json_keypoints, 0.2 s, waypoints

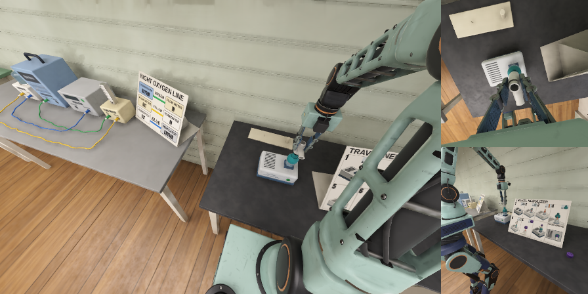R 459 -24 223, 0 0 -100, 5 -100 0, 28. Base. Camera -9 159 708, 58 20 -79, 32 -95 0
{"arm": {"points": [459.2, -23.4, 342.6, 457.6, 0.1, 222.6, 460.0, -47.8, 222.7]}, "base": [0.0, 0.0, 0.000]}

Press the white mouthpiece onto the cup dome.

{"arm": {"points": [459.0, -23.8, 334.1, 458.0, -14.3, 214.1, 459.0, -34.3, 214.2]}, "base": [0.0, 0.3, 0.000]}
